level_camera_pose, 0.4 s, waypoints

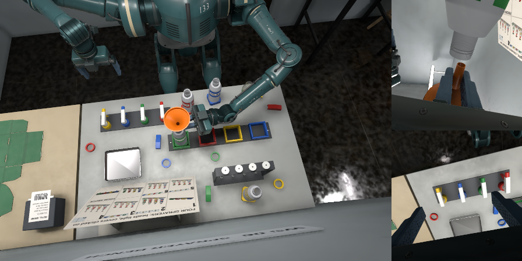R -361 735 498, 0 100 0, 99 0 13, 110. L -82 799 312, -94 -17 -29, 30 0 -95, 14. Base. Camera 1021, -1 94 34, 100 1 0
R410684374500600500599500513110 L480700328406483471530500405014 B500500500

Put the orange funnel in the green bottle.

L479701328406483470530500405010
